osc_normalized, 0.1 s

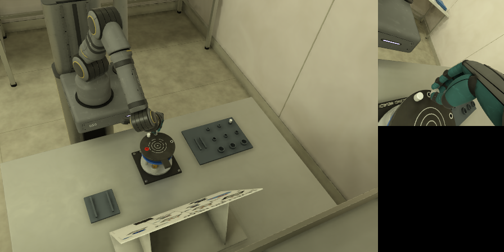R 340 148 137, -5 6 -100, -63 77 8, 4, tips 13 30 104, 20 46 105, 5 47 105. Base. Camera 1064 -196 1085, -55 37 -75, 44 89 12

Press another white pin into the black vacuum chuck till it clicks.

[0.000, 0.000, 0.000, 0.000, 0.000, 0.000, 1.00, 0.000, 0.000, 0.000, 0.000, 0.000, 0.000, 0.000, 0.000, 0.000, 0.000, 0.000, 0.000]
